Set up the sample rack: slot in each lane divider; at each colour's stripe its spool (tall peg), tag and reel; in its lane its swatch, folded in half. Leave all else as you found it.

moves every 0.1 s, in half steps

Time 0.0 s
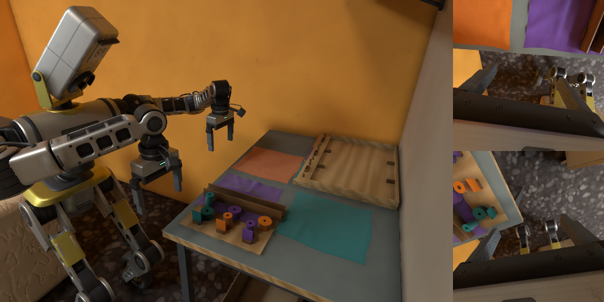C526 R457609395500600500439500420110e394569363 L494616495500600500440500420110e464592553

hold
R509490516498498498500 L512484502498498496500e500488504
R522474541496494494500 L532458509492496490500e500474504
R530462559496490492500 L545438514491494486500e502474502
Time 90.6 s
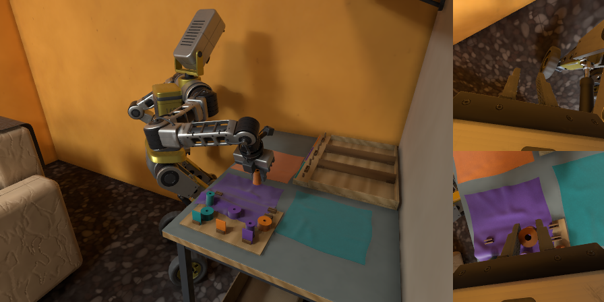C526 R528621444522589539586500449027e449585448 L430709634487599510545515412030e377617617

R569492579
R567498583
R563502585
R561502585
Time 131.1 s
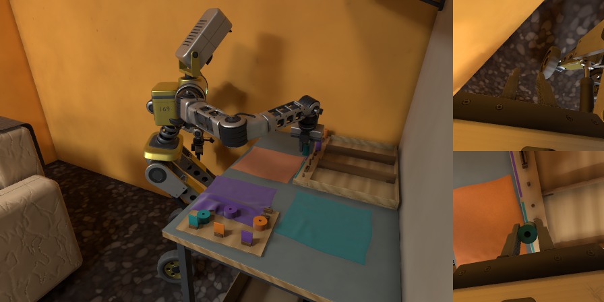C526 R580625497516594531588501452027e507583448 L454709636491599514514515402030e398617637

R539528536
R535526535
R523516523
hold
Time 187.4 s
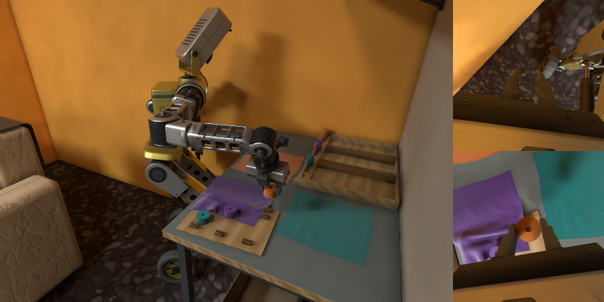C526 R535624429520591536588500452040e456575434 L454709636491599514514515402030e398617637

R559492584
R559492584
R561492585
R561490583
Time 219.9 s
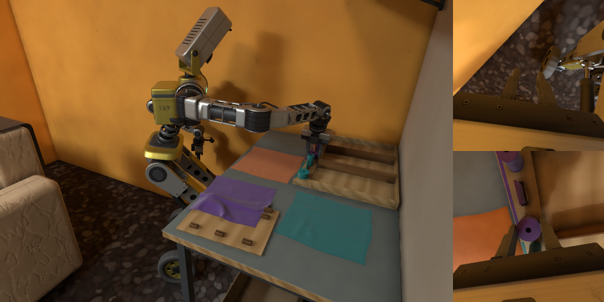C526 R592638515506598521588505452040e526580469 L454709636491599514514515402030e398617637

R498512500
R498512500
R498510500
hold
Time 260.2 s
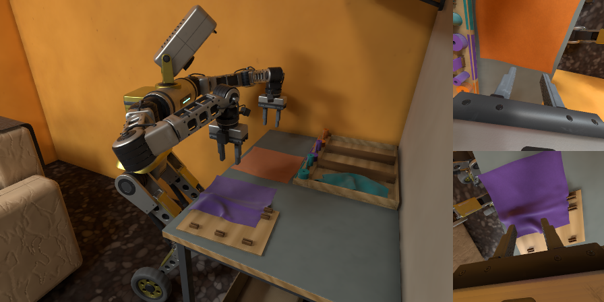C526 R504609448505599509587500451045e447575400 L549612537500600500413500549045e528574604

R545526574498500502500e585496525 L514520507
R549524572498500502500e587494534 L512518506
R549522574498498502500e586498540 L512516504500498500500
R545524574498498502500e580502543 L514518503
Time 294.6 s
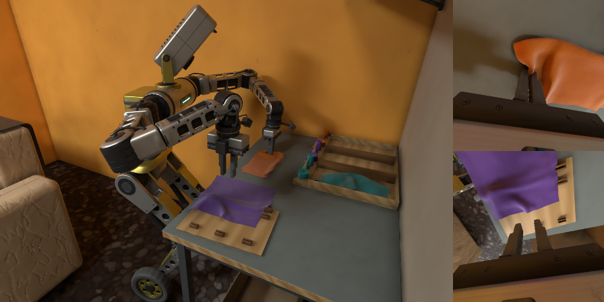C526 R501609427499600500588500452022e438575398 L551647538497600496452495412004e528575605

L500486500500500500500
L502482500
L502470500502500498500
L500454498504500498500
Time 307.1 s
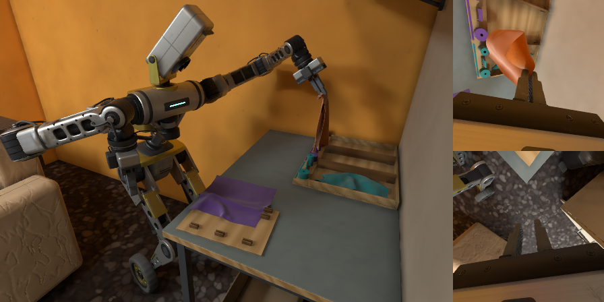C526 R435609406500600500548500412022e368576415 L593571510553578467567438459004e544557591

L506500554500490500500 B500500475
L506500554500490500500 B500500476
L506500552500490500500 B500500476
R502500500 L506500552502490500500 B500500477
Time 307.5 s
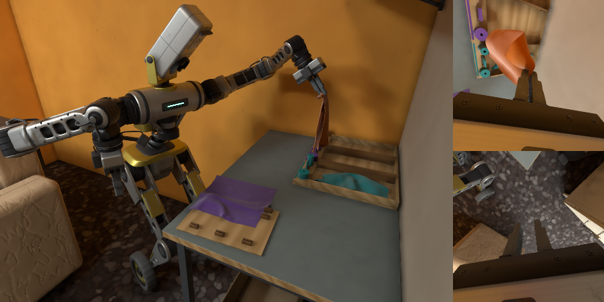C526 R426609406500600500541500409022e359576420 L593571510553578467567438459004e546561590

L506500550502492500500 B500500477
R504500500 L506500550500492500500 B500500478
R502500500500498500500 L506500550500490500500 B500500479
R502500500 L506500548500490500500 B500500479
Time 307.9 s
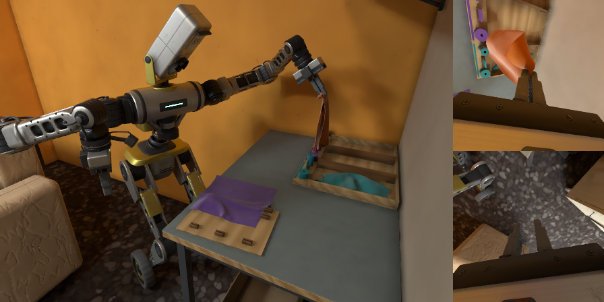C526 R418609407500600500536500407022e353576424 L593571510553578467567438459004e549565588

R502500500 L504500546500492500500 B500500480
R504500500 L504500546500492500500 B500500481
L504500544500492500500 B500500481
R502500498 L504500542500492500500 B500500482
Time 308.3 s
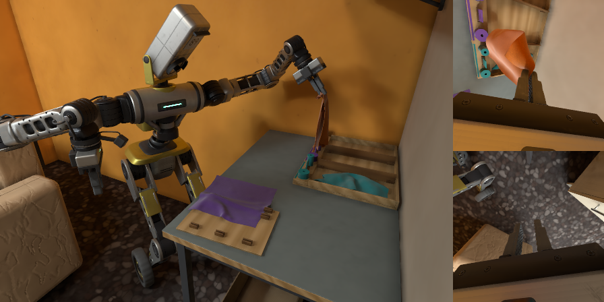C526 R411609408500600500531500405022e347576429 L593572510553578467567438459004e550570586

R502500498 L504500540500492500500 B500500483
R504500500500498500500 L506500538500492500500 B500500484
R504500500 L505500536500494500500 B500500485
L505500536500494500500 B500500486
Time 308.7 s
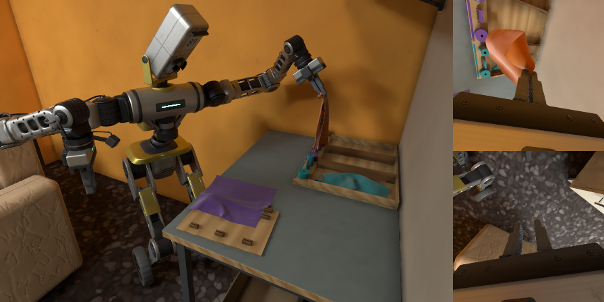C526 R407609409500600500527500404022e343576433 L593571511553578467567438459004e551574583

R502500498 L505500534502494500500 B500500486
R504500498 L503500530500494500500 B500500487
L503500528500494500500 B500500489
R504500500500498500500 L503500528500494500500 B500500490
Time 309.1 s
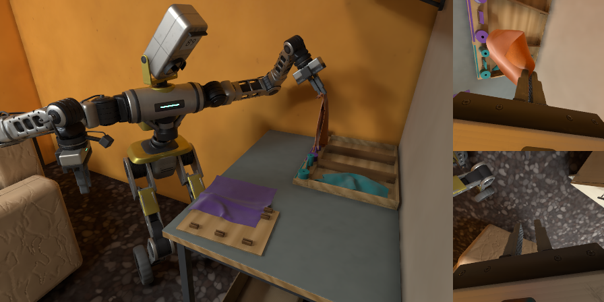C526 R403609409500600500523500403022e340576436 L593572512553578468567438460004e552577581

R506500500 L503500526500496500500 B500500491
L503500524500496500500 B500500492
R504500498 L503500522500496500500 B500500493
R504500498500498500500 L501500518500496500500 B500500494
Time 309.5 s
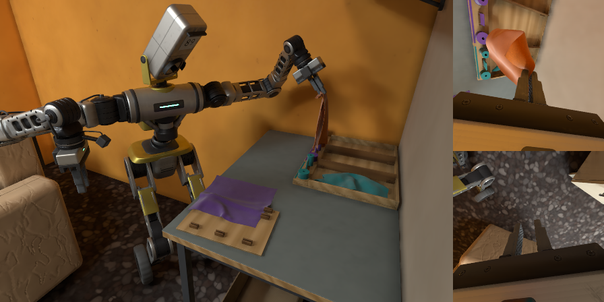C526 R401609410500600500522500402022e338576437 L593571513553578468567438460004e553579580

R504500498 L501500514 B500500495
R504500498 L502500512500498500500 B500500496
R504500500 L502500512500498500500 B500500497
R504500500 L500500510500498500500
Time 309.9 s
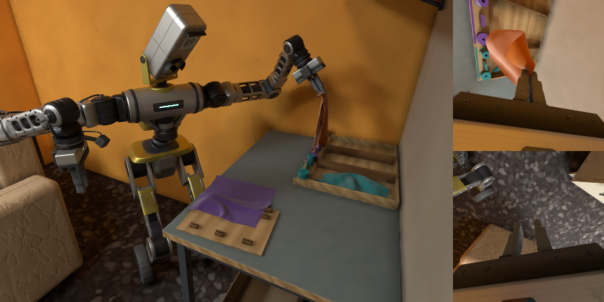C526 R401609410500600500522500402022e338576438 L593571514553578468568438460004e553581579

R504500498500498500500 L500500508
R504500498 L502500506500498500500
R504500500 L502500504
R502500500
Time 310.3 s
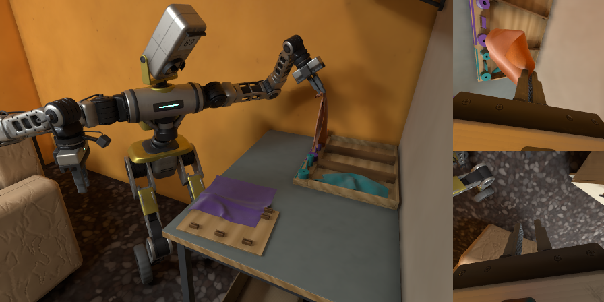C526 R401609410500600500523500403022e338576437 L594571515554578469568438461004e552581580

hold
hold
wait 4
L526500507498498496500
L551498516494496490500
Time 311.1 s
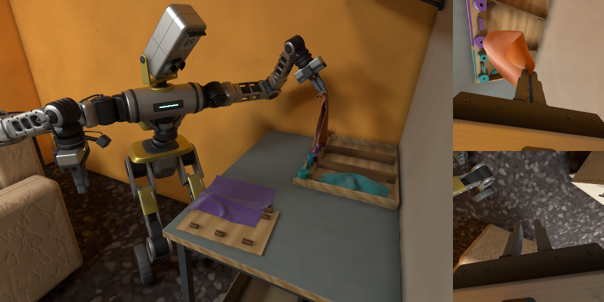C526 R401609410500600500523500403022e338576437 L597571516556577469567436462004e552582580

L561500522492494488500
L561500522494494488500
L561500520494496488500
L563502521494496488500
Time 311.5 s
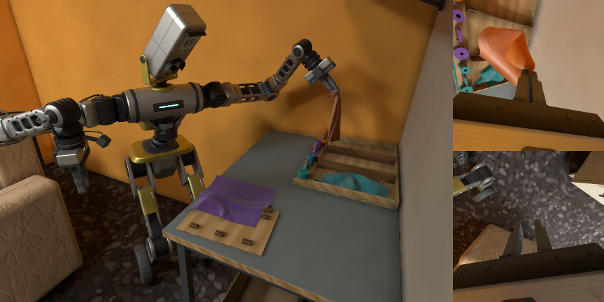C526 R401609410500600500523500403022e338576437 L610572521563570467562429468004e551584582

L563502519494494488500
L559502516494494488500
L557500516492496488500
L557500520492496488500
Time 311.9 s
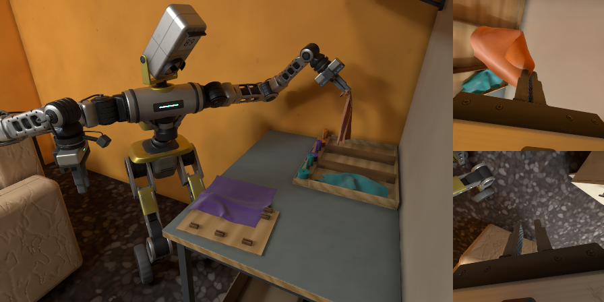C526 R401609410500600500523500403022e338576437 L624572525570563467557422473004e550585583

L559500522494494488500e500510498
L559502522494494488500
L563504517493496486500
L566508509493496484500
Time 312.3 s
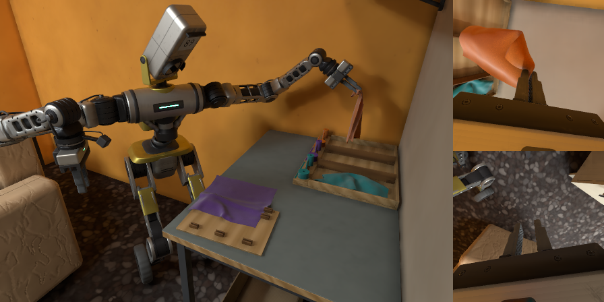C526 R401609410500600500523500403022e338576437 L637573529577555467550416479004e550587583

L566508503495494482500
L564508501495494482500
L564506503493496482500
L566506505493496484500
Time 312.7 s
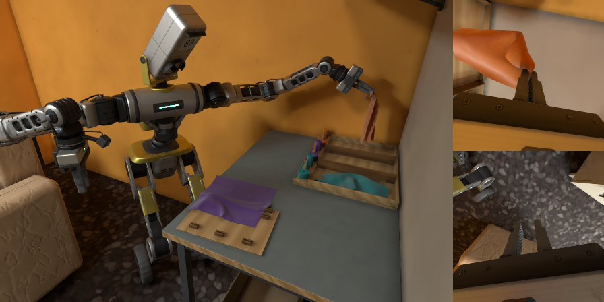C526 R401609410500600500523500403022e338576437 L651574530584543467540410484004e551585582

L566504505493496484500
L564504503493496482500
L564506501493494482500
L562510499493496484500
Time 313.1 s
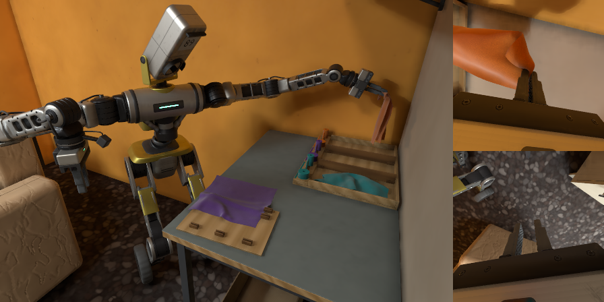C526 R401609410500600500523500403022e338576437 L665576530590531469529405490004e553581578

L550516492494498488500
L540524490496498492500
L537526485498500494500
L537524487498500494500
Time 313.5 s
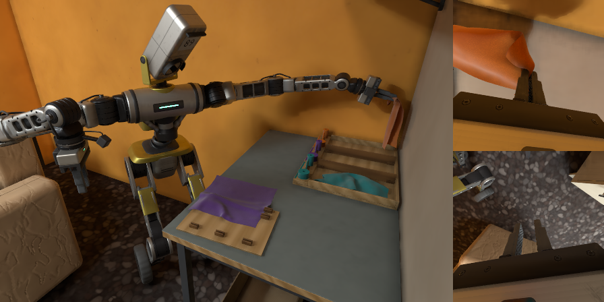C526 R401609410500600500523500403022e338576437 L674581528592524469523403492004e556576571

L537522487498500494500
L535522487498500494500
L522514491498500496500
hold
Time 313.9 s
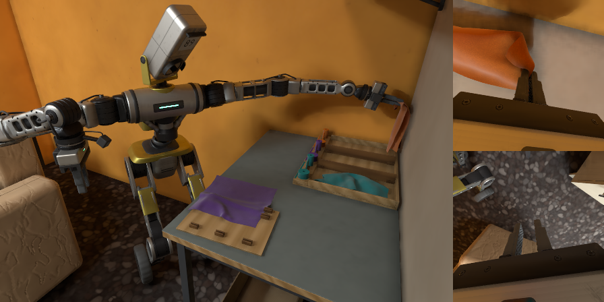C526 R401609410500600500523500403022e338576437 L680584526593521469520402493004e559574562

hold
hold
hold
hold
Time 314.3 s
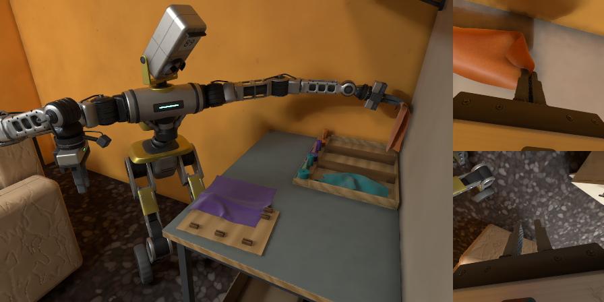C526 R401609410500600500523500403022e338576437 L680584526593521468520402493004e559574562

hold
hold
hold
hold
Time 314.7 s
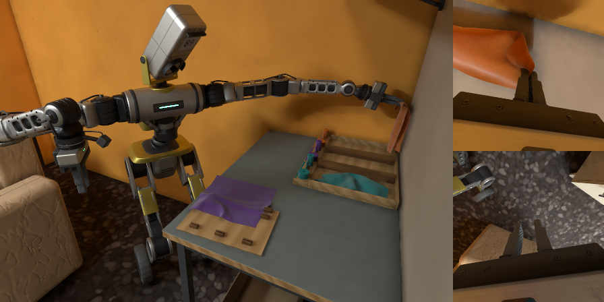C526 R401609410500600500523500403022e338576437 L680584526593521468520402493004e559574562

hold
hold
hold
hold
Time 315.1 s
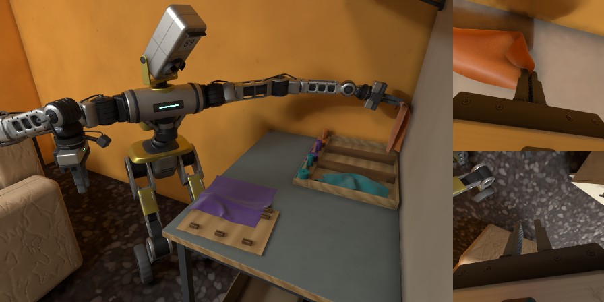C526 R401609410500600500523500403022e338576437 L680584526593521468520402493004e559574562

hold
hold
hold
hold
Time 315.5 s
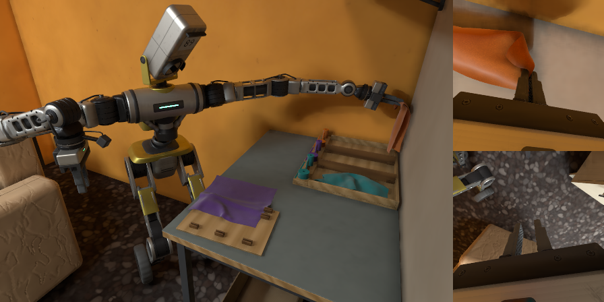C526 R401609410500600500523500403022e338576437 L680584526593521468520402493004e559574562

hold
hold
hold
hold
hold
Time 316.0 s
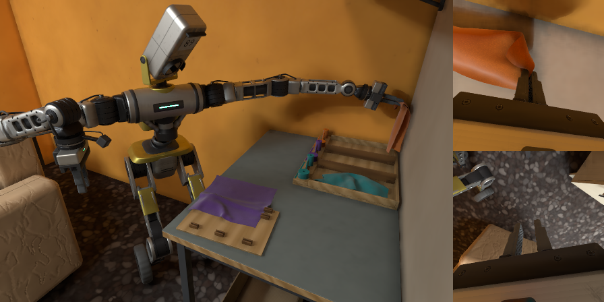C526 R401609410500600500523500403022e338576437 L680584526593521468520402493004e559574562

hold
hold
hold
hold
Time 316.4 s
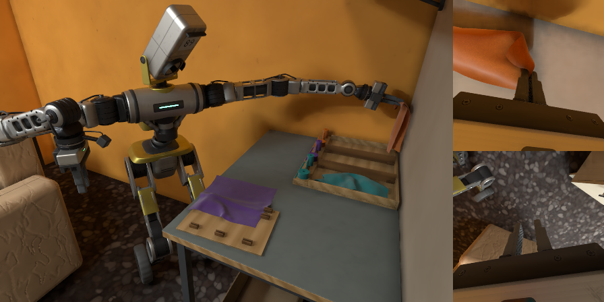C526 R401609410500600500523500403022e338576437 L680584526593521468520402493004e559574562

hold
hold
L500520500
L500540498500500502500
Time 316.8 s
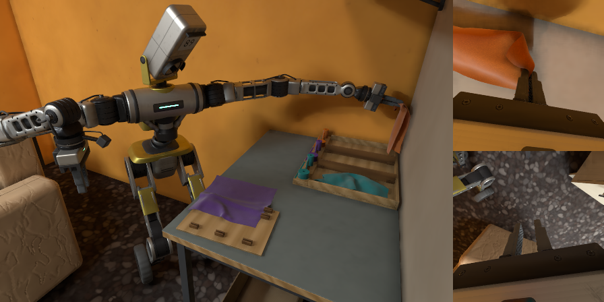C526 R401609410500600500523500403022e338576437 L680587526593521468520402494004e559575562

L498552500504500510500
L492550500507500520500
L484548505509502522500
L480544511507504520500
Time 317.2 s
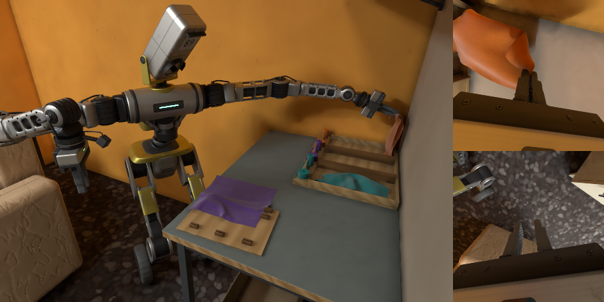C526 R401609410500600500523500403022e338576437 L678598527589534469532406488004e560576561

L475542517505504518500
L473540515507504516500
L473540515507504516500
L473540515507506518500
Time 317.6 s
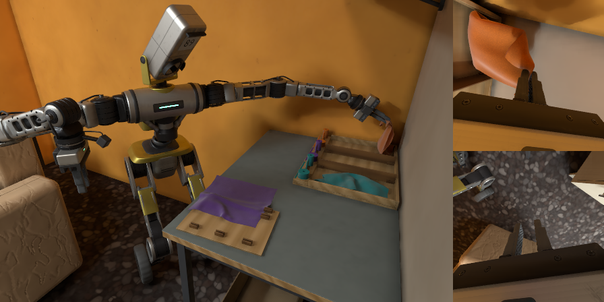C526 R401609410500600500523500403022e338576437 L672606530583547468544412483004e558577567

L471536515507506518500
L471532517507504518500
L471530517507504518500
L469532517507504516500
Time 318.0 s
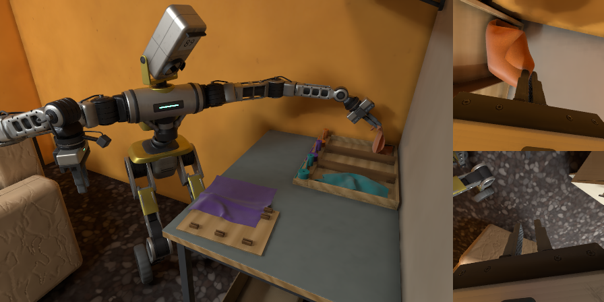C526 R401609410500600500523500403022e338576437 L666614533574559468554419477004e557578571

L467532517507504516500
L469532517507506518500
L469532517507506518500
L469532517507504516500
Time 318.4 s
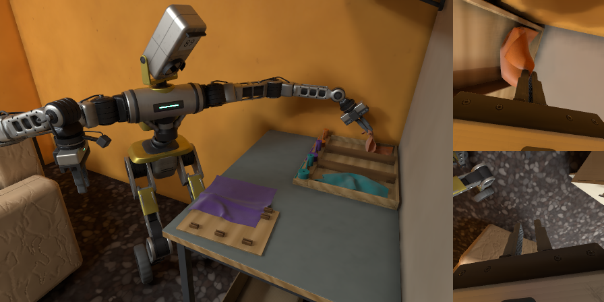C526 R401609410500600500523500403022e338576437 L659621537565569469563428470004e555580575

L469532517509504516500
L469532517509504518500
L469532515509504518500
L469530515509504518500
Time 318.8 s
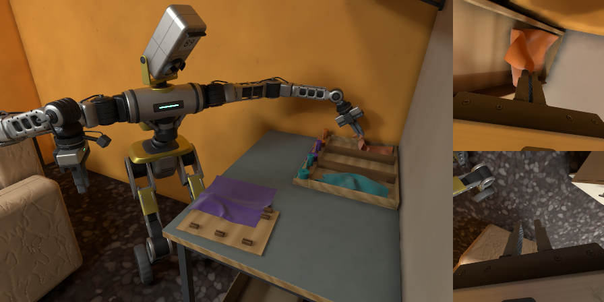C526 R401609410500600500523500403022e338576437 L653627541555579473570439464003e554580577

L469530517509504518500
L469528519509502518500
L469526519509502518500
L471524517507504516500
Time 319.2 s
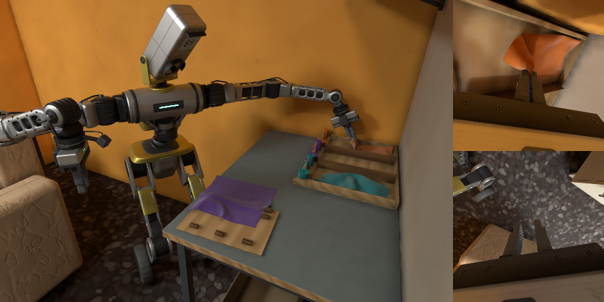C526 R401609410500600500523500403022e338576437 L646633544543587477577451459003e554581578

L482516509506502510500
L492506504
hold
hold
hold
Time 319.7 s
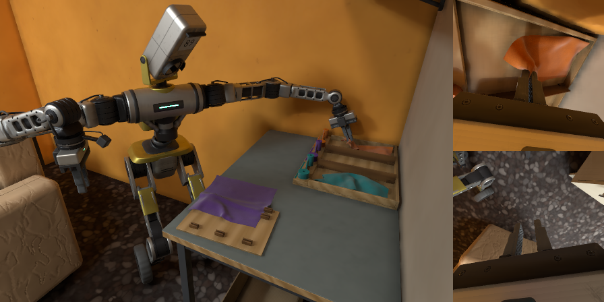C526 R401609410500600500523500403022e338576437 L644635545540589478578454458003e553581578

L494506506504502508500
L486514511507502514500
L479518513509500516500
L477516513509500516500
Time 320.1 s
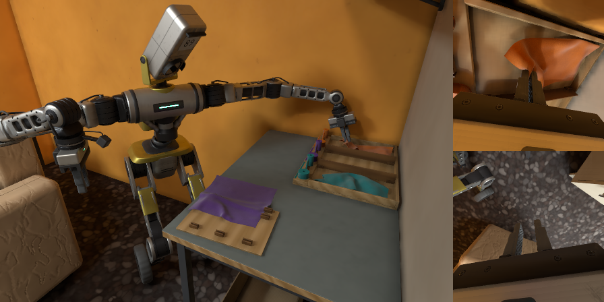C526 R401609410500600500523500403022e338576437 L642637547533593482581463455003e554580576

L477514513509500518500
L477514515509500518500
L477514515507500516500
L477512513507500514500
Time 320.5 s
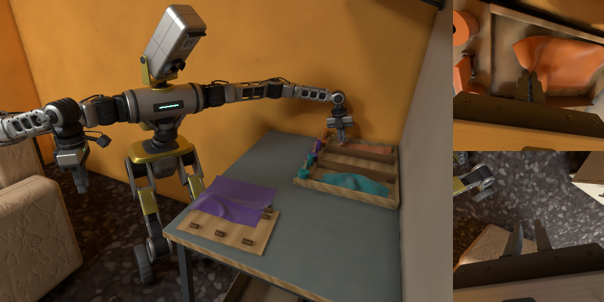C526 R401609410500600500523500403022e338576437 L637640550520597488585476453003e556580573

L480510511507500514500
L482508509508500512500
L488506506506500508500
hold
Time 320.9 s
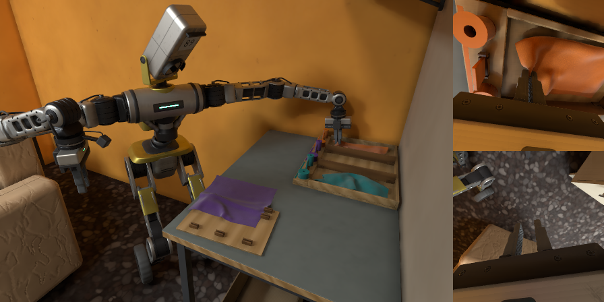C526 R401609410500600500523500403022e338576437 L633642552512599493587486452003e556579572

hold
hold
L500498500500500500532
L500496500
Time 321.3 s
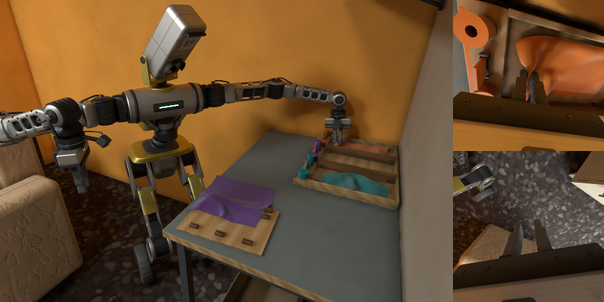C526 R401609410500600500523500403022e338576437 L633642552512599493587486452024e556579571

L500490500
L500484500
L500480498
L502476496
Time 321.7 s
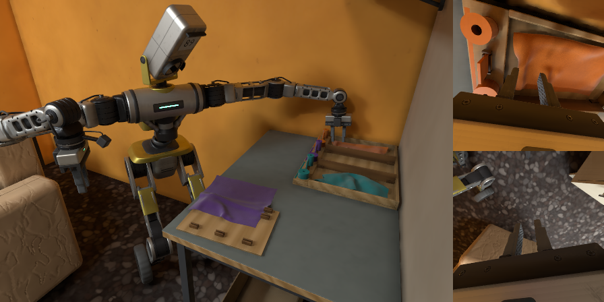C526 R401609410500600500523500403022e338576437 L633638552512599493587486452035e556579572

L508458488496500494500
L515438481494500488500
L517428477493500486500
L517428473493500486500
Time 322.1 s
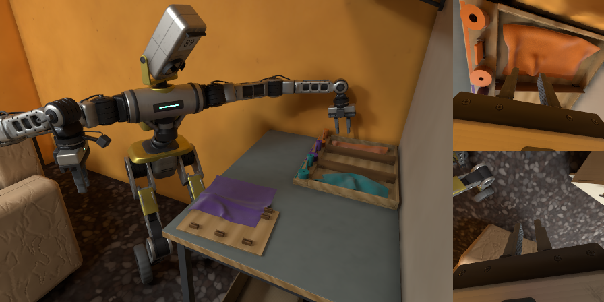C526 R401609410500600500523500403022e338576437 L636625548520597488585477453035e556578573

L513436471494500490500
L511444468496500494500
L509448468498500496500
L511446472498500496500
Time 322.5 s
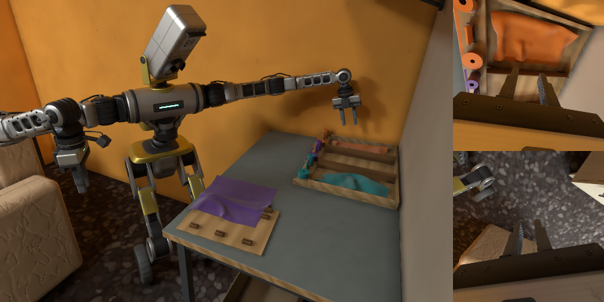C526 R401609410500600500523500403022e338576437 L638612541525596486584472454035e557576570

L509446472498500496500
L507450472498500496500
L503470482
L500490494
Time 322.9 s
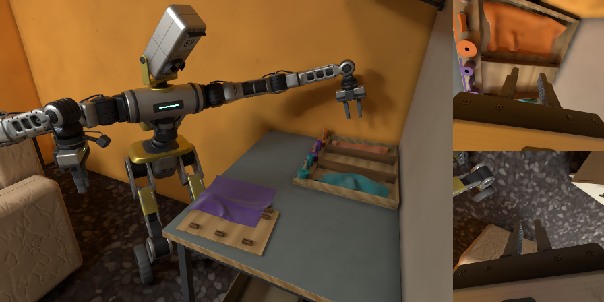C526 R401609410500600500523500403022e338576437 L640604537527595485583469454035e558572565

hold
hold
L477498483504514500524
L453498468508530500500
L443498466510536500500
